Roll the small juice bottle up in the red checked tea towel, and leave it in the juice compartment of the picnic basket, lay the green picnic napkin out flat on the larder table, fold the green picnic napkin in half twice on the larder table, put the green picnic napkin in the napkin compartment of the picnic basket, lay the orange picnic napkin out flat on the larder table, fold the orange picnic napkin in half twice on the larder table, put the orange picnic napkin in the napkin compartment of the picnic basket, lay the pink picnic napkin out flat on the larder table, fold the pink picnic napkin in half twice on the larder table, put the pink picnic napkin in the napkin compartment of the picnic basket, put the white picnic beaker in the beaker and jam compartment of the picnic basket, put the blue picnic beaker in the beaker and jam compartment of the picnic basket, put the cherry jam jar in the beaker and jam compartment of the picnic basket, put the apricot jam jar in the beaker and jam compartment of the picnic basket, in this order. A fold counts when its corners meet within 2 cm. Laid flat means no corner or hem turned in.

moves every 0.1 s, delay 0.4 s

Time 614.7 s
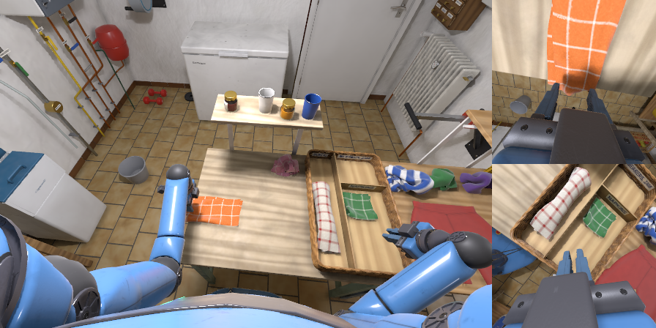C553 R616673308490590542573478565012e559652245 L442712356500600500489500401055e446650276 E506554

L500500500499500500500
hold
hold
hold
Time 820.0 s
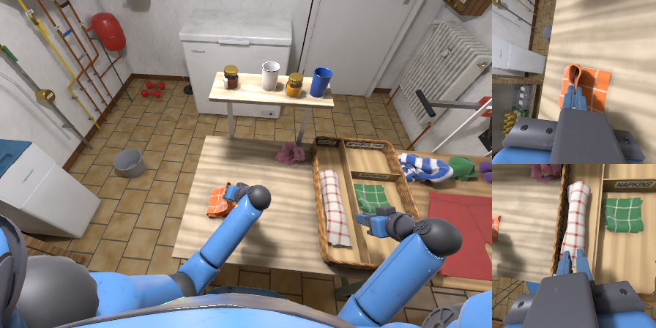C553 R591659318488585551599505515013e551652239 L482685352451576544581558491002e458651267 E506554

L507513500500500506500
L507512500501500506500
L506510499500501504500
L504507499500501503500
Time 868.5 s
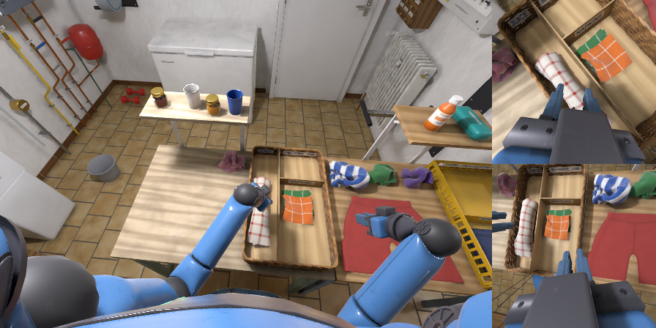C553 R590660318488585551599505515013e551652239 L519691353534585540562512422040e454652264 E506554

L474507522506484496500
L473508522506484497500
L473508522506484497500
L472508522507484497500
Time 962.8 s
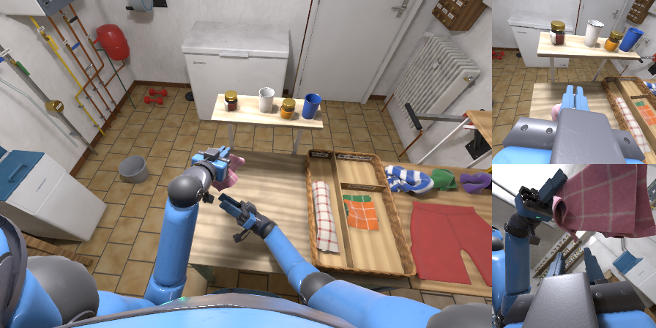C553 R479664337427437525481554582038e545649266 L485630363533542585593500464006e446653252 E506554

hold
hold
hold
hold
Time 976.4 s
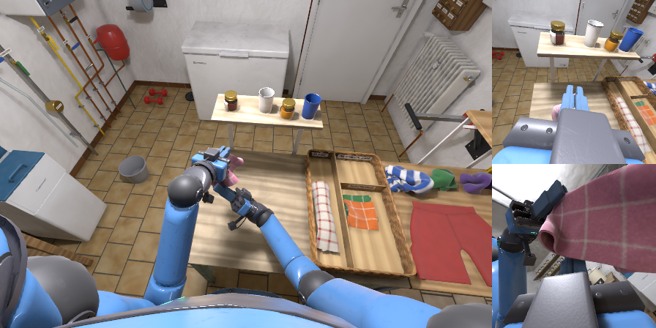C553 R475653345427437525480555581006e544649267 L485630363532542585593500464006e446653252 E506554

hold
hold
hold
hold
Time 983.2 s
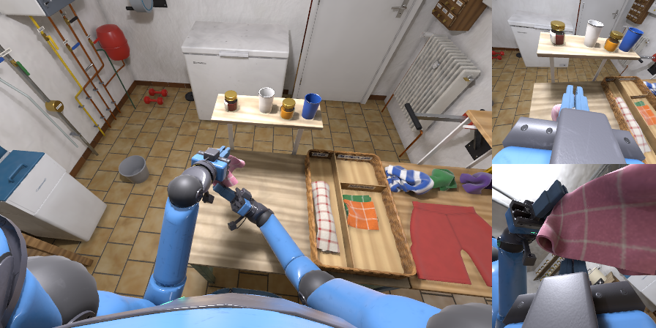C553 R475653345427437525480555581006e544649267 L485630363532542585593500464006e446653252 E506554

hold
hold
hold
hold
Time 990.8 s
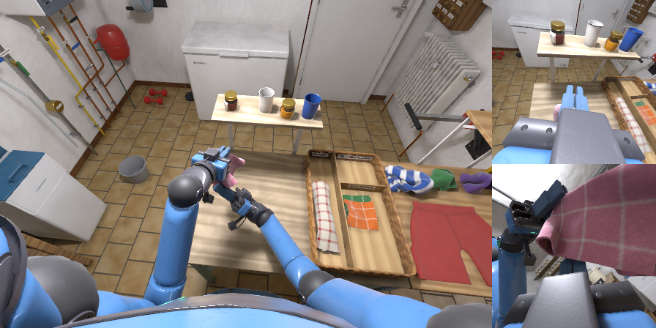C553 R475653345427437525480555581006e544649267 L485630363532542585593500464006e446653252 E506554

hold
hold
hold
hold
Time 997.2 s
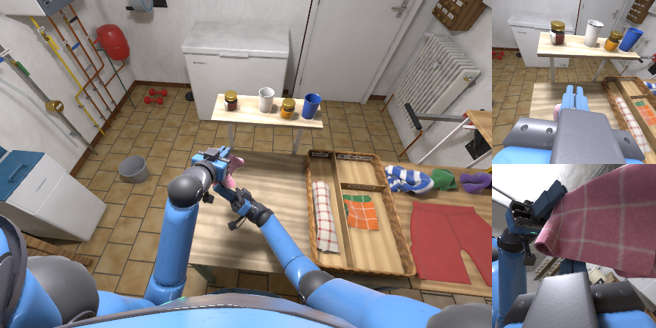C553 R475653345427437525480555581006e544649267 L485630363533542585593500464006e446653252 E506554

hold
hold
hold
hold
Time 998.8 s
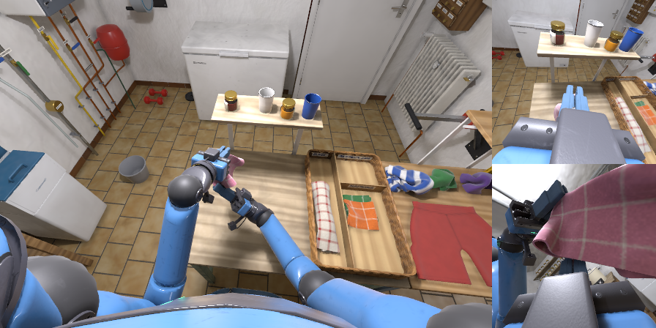C553 R475653345427437525480555581006e544649267 L485630363533542585593500464006e446653252 E506554

hold
hold
hold
hold
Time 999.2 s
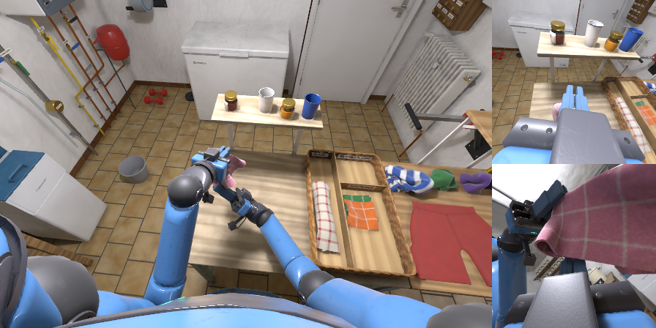C553 R475653345427437525480555581006e544649267 L485630363532542585593500464006e446653252 E506554

hold
hold
hold
hold
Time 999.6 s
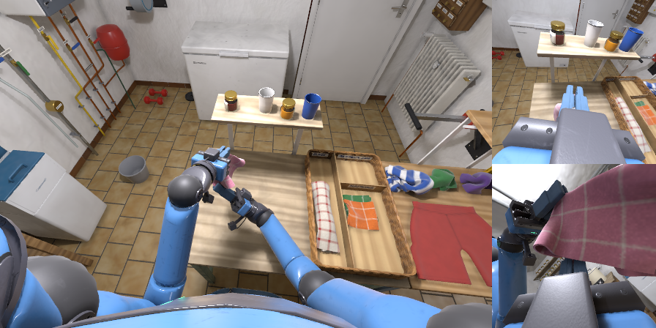C553 R475653345427437525480555581006e544649267 L485630363533542585593500464006e446653252 E506554

hold
hold
hold
hold
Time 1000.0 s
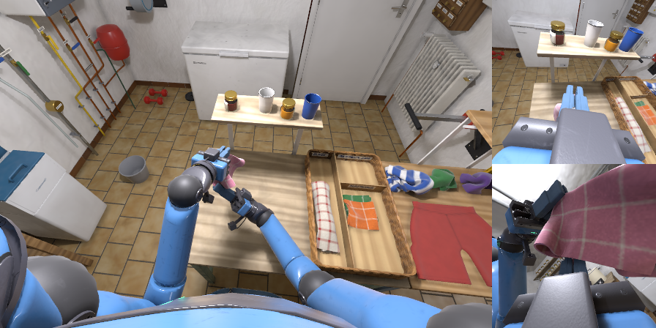C553 R475653345427437525480555581006e544649267 L485630363532542585593500464006e446653252 E506554

R501499500501501499500 L498500500
R503498501501503497500 L496501500500502500500
R505498503501505494500 L494502501500503500500
R507497504503507491500 L492503502500504500500
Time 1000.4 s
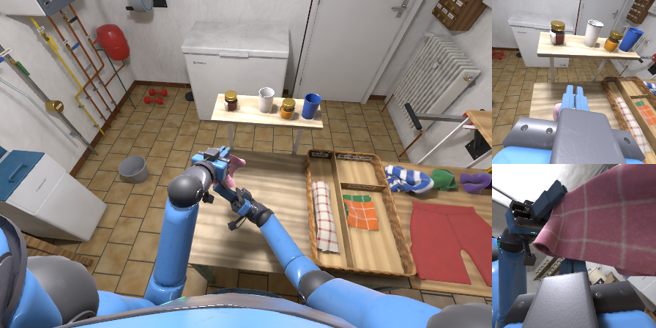C553 R475653345427437525480555581006e544649267 L485630363532542585593500464006e446653252 E506554

R509496506503509489500 L490505502500505500500
R510495507503510487500 L488506503500506500500
R510495506504511487500 L488505504500507500500
R511495506504511487500 L488505504500507500500
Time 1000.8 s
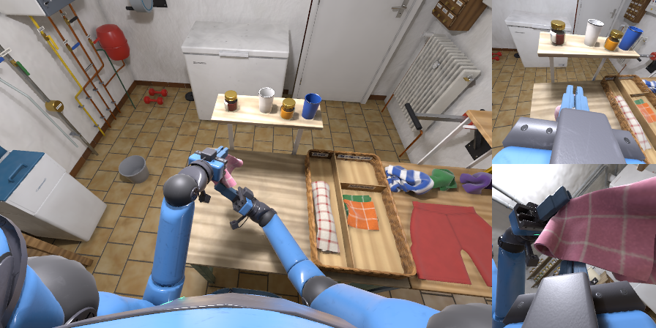C553 R476652346424441528489554583006e546650264 L483631364535542584592500461006e446653251 E506554

R511495507503511487500 L488505504500506500500
R511495507503511487500 L488505504500506500500
R511495507503511487500 L488506504500506500500
R511495507503511487500 L488505504500506500500
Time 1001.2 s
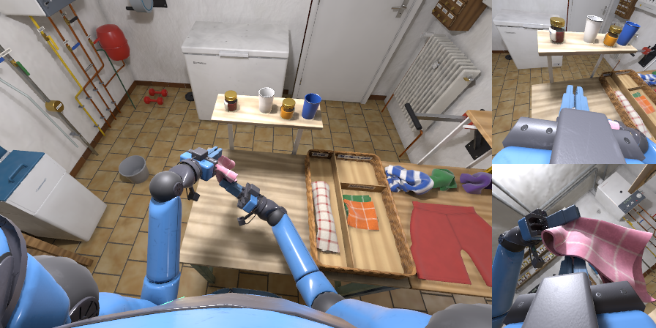C553 R481650349418457539515548586006e551652253 L477634365545542579587500451006e447653252 E506554

R510495507504510488506 L488504503499506500500
R509497505503508491500 L490503502500505500500
R508497504502506493500 L492503502500503500500
R506499502501504496500 L494501502500502501500
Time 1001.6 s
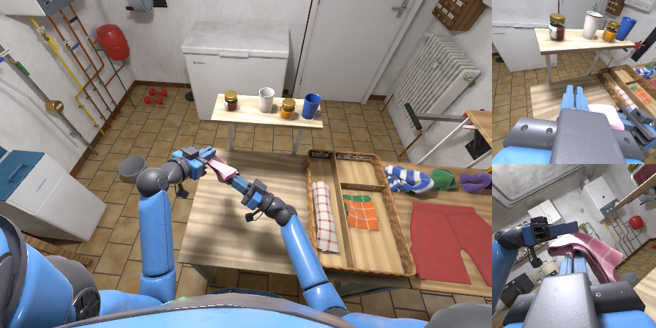C553 R486648352418470549536540584006e553652247 L472636367551542575583500444006e447653254 E506554

R504500500500502499500
hold
hold
hold
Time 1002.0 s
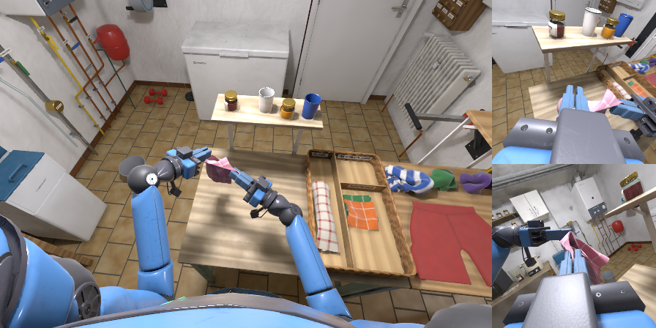C553 R489646354420479557550531581006e554653243 L469638368556542572579499439007e447653257 E506554

hold
hold
hold
hold
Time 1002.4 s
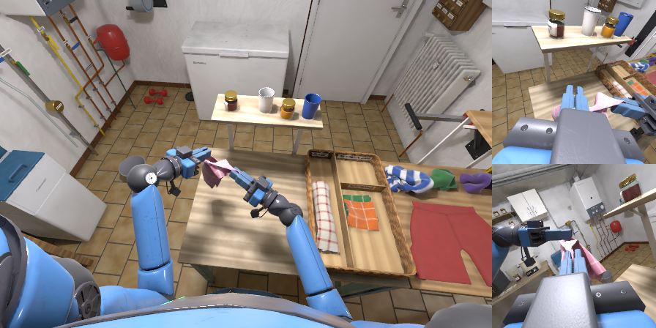C553 R489646354421480558551530580006e554653243 L469638368556542571579500438007e447653258 E506554

hold
hold
hold
L500500500500500500500
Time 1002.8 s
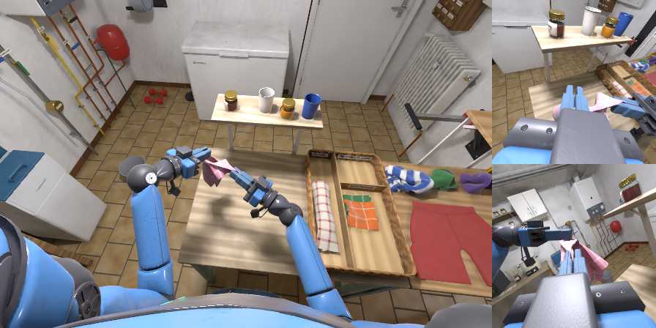C553 R489646354421480558551530580006e555653243 L469638368556542571579500438007e447653258 E506554

hold
hold
hold
L498499500500500500534
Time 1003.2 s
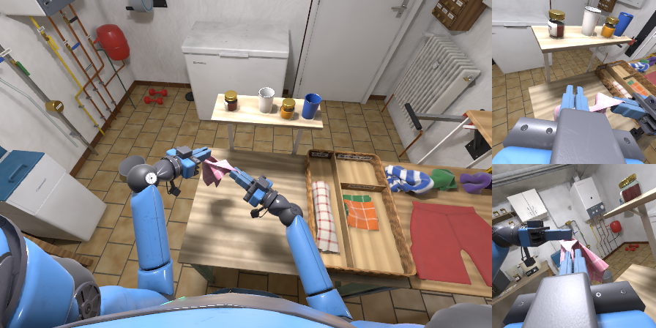C553 R489646354421480558551530580006e555653243 L469638368556542571579499438007e447653257 E506554

hold
hold
hold
hold
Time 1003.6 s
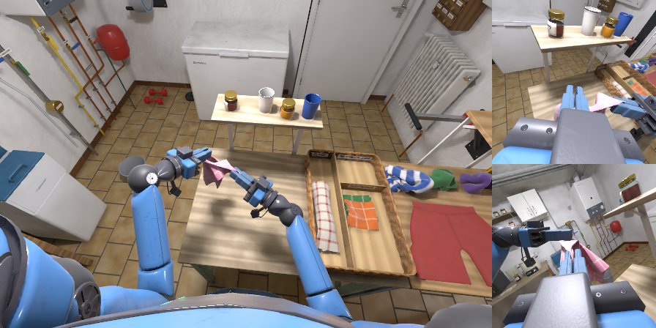C553 R489646354421480558551530580006e554653242 L469638368557542571578499438007e447653257 E506554

hold
R499500499500500500500
hold
hold
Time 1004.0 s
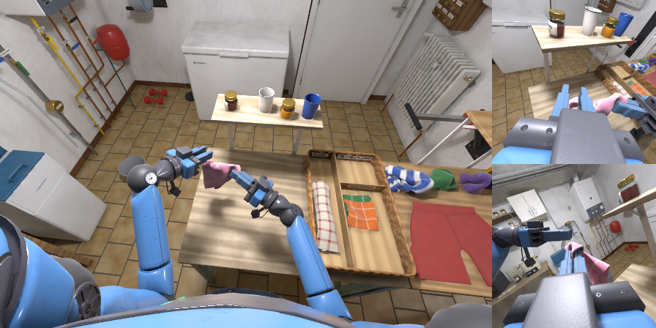C553 R490646354421480558551531580006e555653242 L469638368556542571579499438028e447653257 E506554

R500499500
hold
hold
hold
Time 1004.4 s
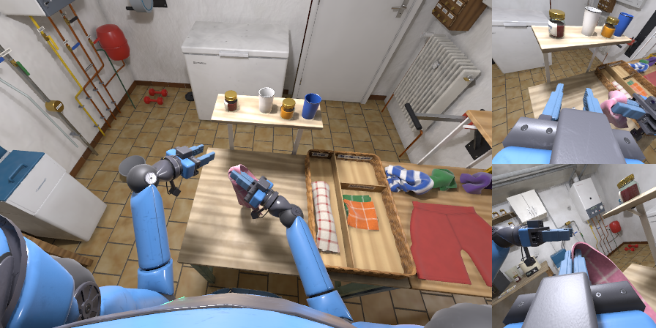C553 R490647354421480558551531580006e555653242 L469638368556542571579499438041e447653258 E506554

R501500500 L499499500
R502499500501500499500 L497499500500501501500
R502498500502502497500 L496500499501501500500
R502497501502503495500 L495502497501502499500
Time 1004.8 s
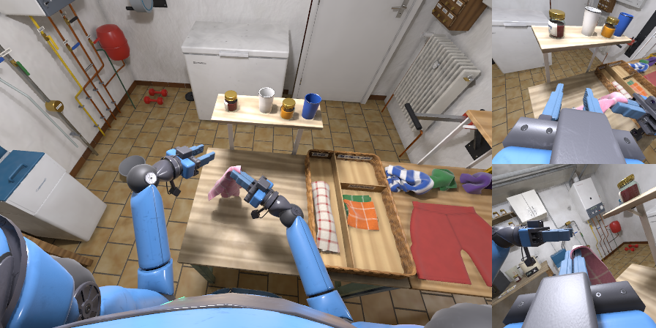C553 R490646354421480558551531580006e555653242 L469638368556542571579499438041e447653258 E506554

R502495501503504491500 L493504495501504499500
R504494501505506488500 L491504495501505499500
R504494501506507488500 L491504495501505499500
R504494501506507488500 L491503494501505499500
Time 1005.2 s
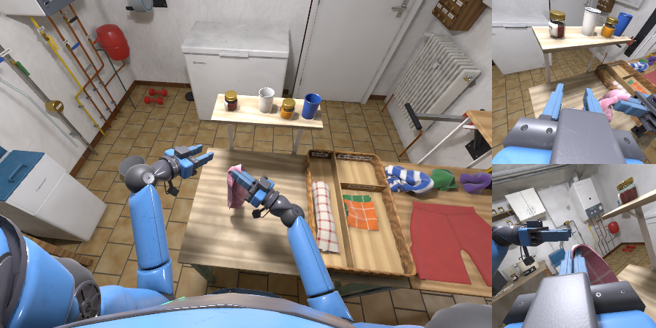C553 R490646354422481559554528580006e555653241 L468638368557541571578500437041e447653258 E506554

R505492502506507487500 L491503493501505499500
R506492502506508486500 L491504493501505499500
R506492501506507487500 L491504493502505498500
R506492501506507487500 L490504494502505498500
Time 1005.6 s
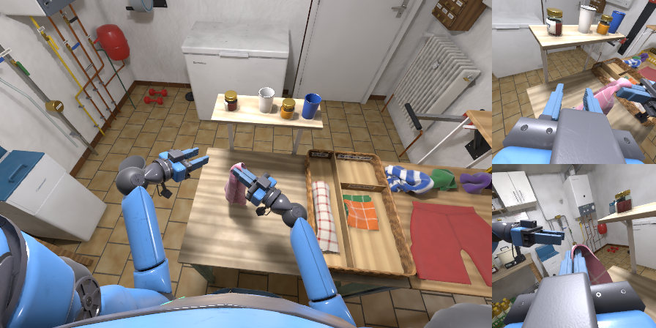C553 R492644355425490565564512576006e555653239 L464640366563539567573500431041e446653258 E506554

R505492501506507486500 L490504493501505499500
R505492501506507486500 L491505493501505499500
R505493501505505486500 L493508492501505498500
R505493501505505486500 L494510491501505498500
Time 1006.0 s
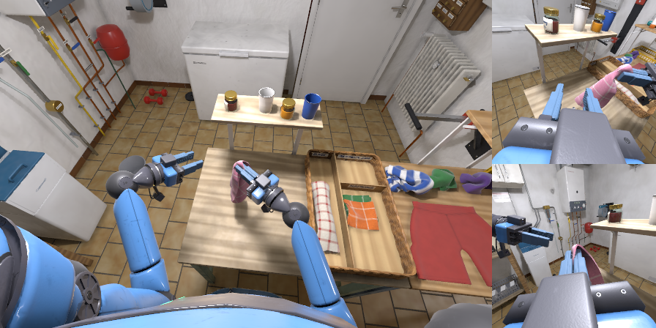C553 R495640355431499572572490568006e556652236 L459641363569536563567500426041e446653258 E506554

R504492502505504485500 L494511490502504498500
R504492502504503484500 L495512490502504498500
R504491502504503485500 L496512490501504498500
R504491502504503485500 L496512490501505498500
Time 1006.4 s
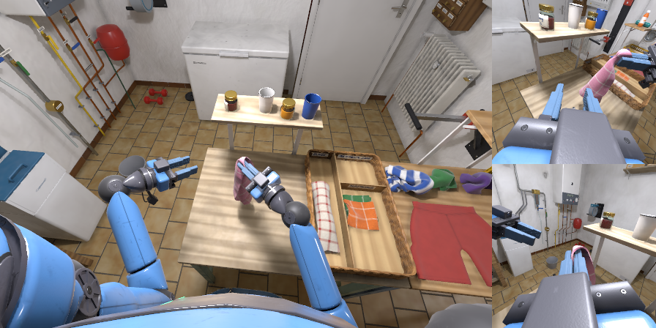C553 R497637356439507579574469560006e557652235 L456644359575533558561500421041e446653258 E506554

R504491502504503484500 L495512491501505498500
R505491502504503484500 L494513491501504498500
R505491502504503485500 L495512491501504498500
R505491502504503485500 L496511491501504498500
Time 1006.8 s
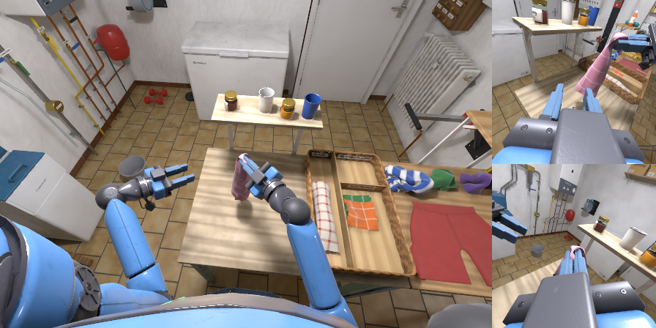C553 R499633357445515582567448554006e556652237 L453650355579529554556500417041e446653257 E506554

R505491502504502484500 L497511492501504498500
R504492502503501484500 L498511494501503498500
R504493502502501484500 L500509496501502499500
R504494502501500484500 L501509497501502499500
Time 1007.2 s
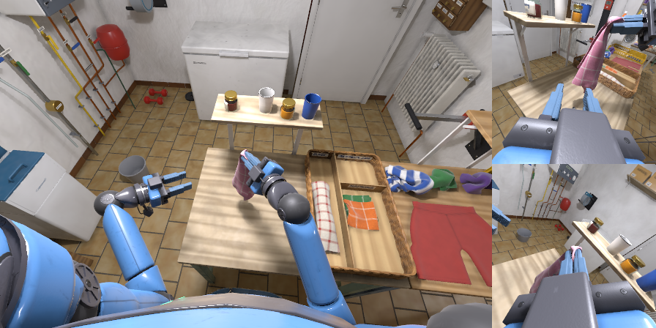C553 R501629358454522586554430547006e555653241 L451655351584525548550499414041e446653256 E506554

R504493502501500484500 L502509497501503499500
R505493501501500483500 L502509497501503499500
R505494501501499483500 L502508497501502498500
R505493501501499484500 L501508498500502498500
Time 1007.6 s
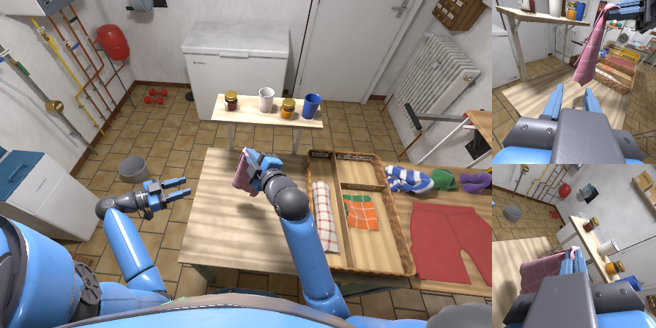C553 R503626359462530588536417543006e553653245 L451660348586522545547500411041e446653257 E506554

R505493501501500485500 L502508498500502499500
R504494502501500485500 L502507498501502499500
R503495502501500487500 L502506498501502499500
R502495501501500491500 L501504499
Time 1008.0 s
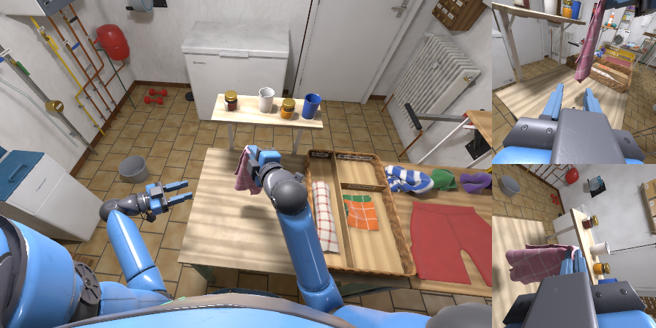C553 R505623359471538588510410542006e550652252 L451664347589519542543500410041e446653257 E506554

R502498500500500495500 L500502499
R501499500 L500501499
R501499500500500499500
L500500500500500499500
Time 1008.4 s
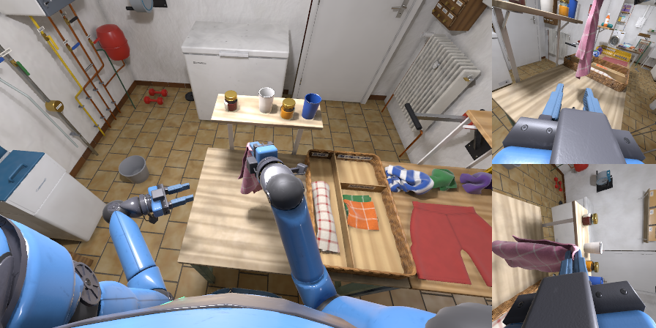C553 R507621360478542588493409541006e547651257 L452667347590518540540500408041e445653258 E506554

L500500500
hold
hold
hold
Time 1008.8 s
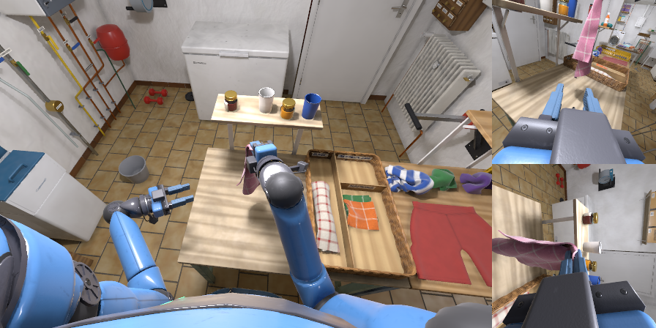C553 R507620360479542588490409541006e547651257 L452667346590517540540500409041e445653258 E506554

hold
hold
hold
hold
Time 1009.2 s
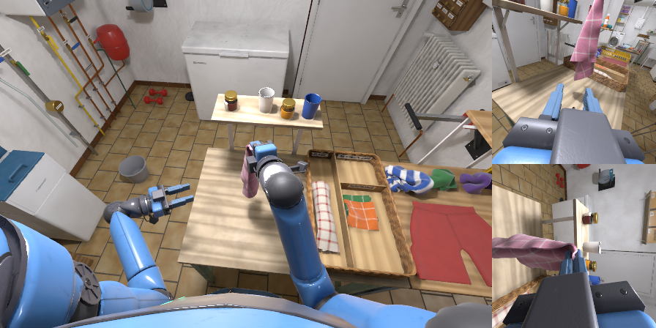C553 R507620360479542588490409541006e547651257 L452667346590517540540500409041e445653258 E506554

hold
hold
hold
hold
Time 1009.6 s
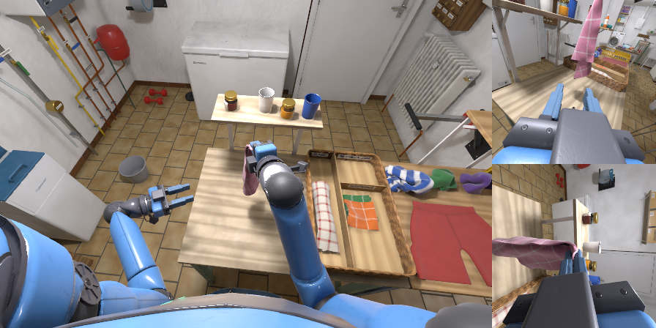C553 R507620360479542588490409541006e547651257 L452667346590517540540500409041e445653258 E506554

hold
hold
hold
hold
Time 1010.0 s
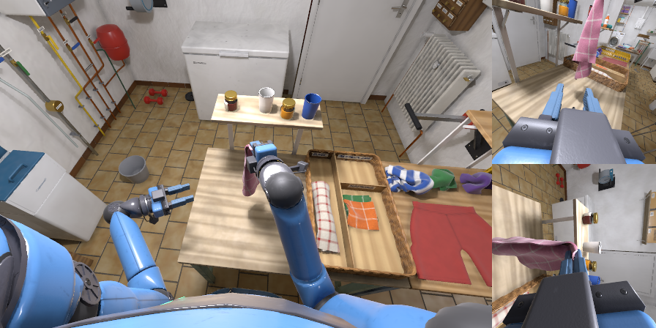C553 R507620360479542588490409541006e547651257 L452667346590517540540500409041e445653258 E506554

hold
hold
hold
hold
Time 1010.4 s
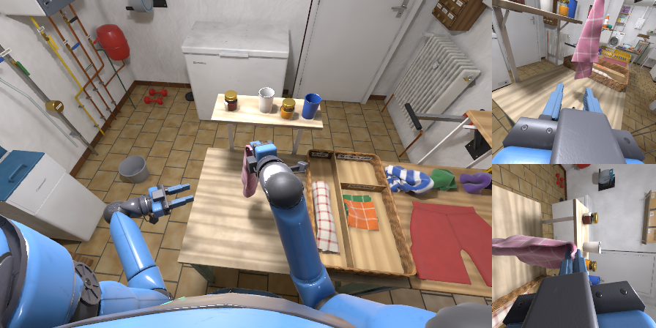C553 R507620360479542588490409541006e547651257 L452667346590517540540500409041e445653258 E506554

hold
hold
hold
hold
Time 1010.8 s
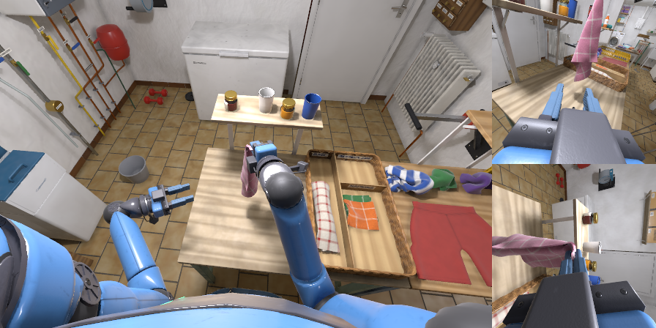C553 R507620360479542588490409541006e547651257 L452667346590517540540500409041e445653258 E506554

hold
hold
hold
hold
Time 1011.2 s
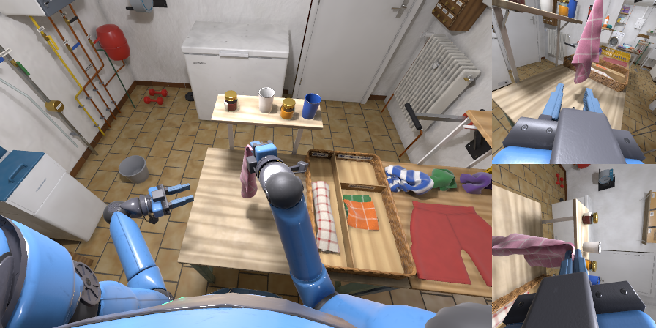C553 R507620360479542588490409541006e547651257 L452667346590517540540500409041e445653258 E506554

hold
hold
hold
hold
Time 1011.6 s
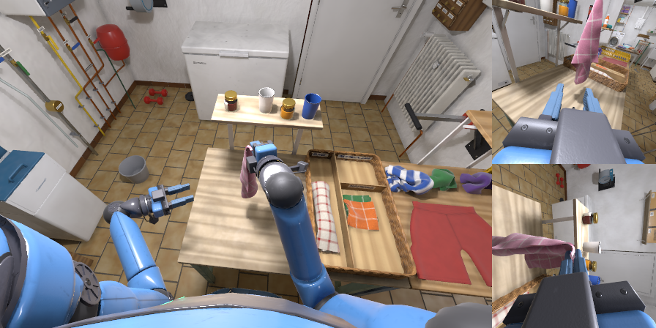C553 R507620360479542588490409541006e547651257 L452667346590517540540500409041e445653258 E506554

hold
hold
hold
hold
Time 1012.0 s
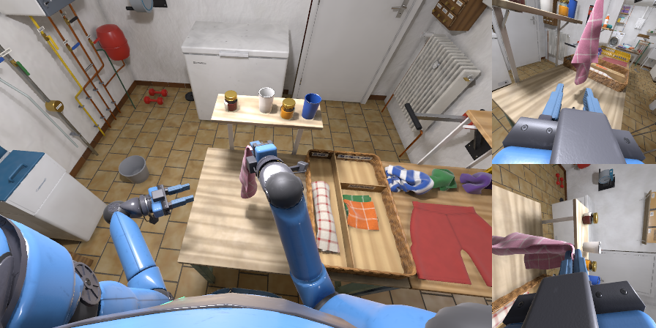C553 R507620360479542588490409541006e547651257 L452667346590517540540500409041e445653258 E506554

hold
hold
hold
hold
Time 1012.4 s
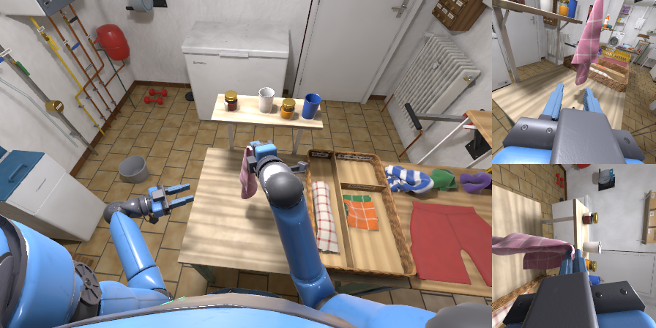C553 R507620360479542588490409541006e547651257 L452667346590517540540500409041e445653258 E506554

R500500500
hold
hold
hold
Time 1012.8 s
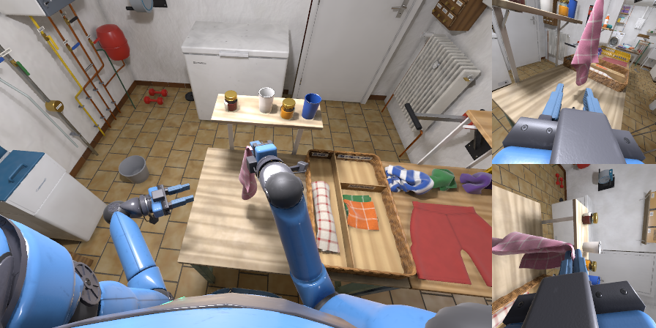C553 R507620360479542588491409541006e547651257 L452667346590517540540500409041e445653258 E506554

hold
hold
hold
hold
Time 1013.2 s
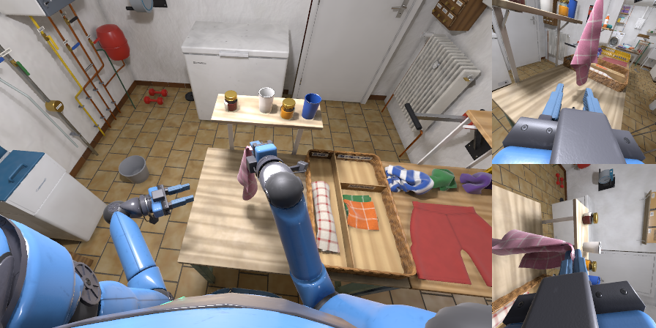C553 R507620360479542588490409541006e547651257 L452667346590517540540500409041e445653258 E506554

hold
hold
hold
hold
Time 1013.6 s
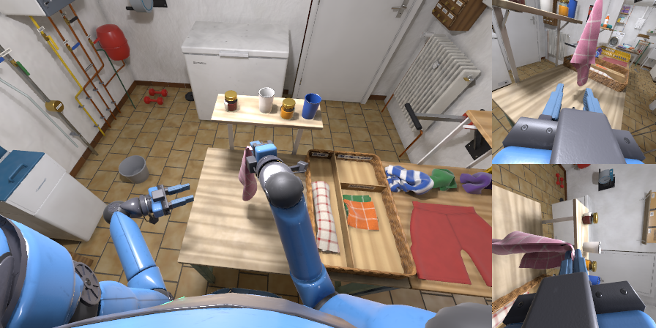C553 R507620360479542588490409541006e547651257 L452667346590517540540500409041e445653258 E506554

hold
hold
hold
hold
